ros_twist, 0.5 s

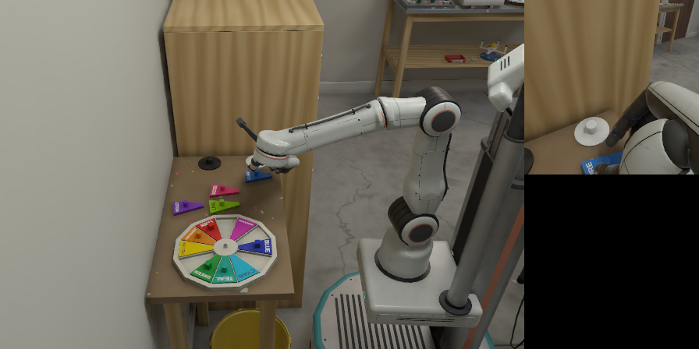R 519 -135 52, 46 -37 -81, -63 -78 1, 14, tips 21 42 177, 22 91 178, 9 62 106, -14 57 94, -31 56 85. Camera 457 1069 881, 3 -81 -58, -100 -4 0

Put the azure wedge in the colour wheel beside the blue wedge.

twist: {linear: {x: -0.001, y: 0.002, z: -0.009}, angular: {x: 0.00, y: 0.00, z: 0.00}}
gripper: {position: 0.014}
thumb: {thumb_x: 0.000, thumb_y: 0.000, thumb_z: 0.000}
index: {index_x: 0.000, index_y: 0.000, index_z: 0.000}
middle: {middle_x: 0.000, middle_y: 0.000, middle_z: 0.000}
ring: {ring_x: 0.000, ring_y: 0.000, ring_z: 0.000}
little: {little_x: 0.000, little_y: 0.000, little_z: 0.000}
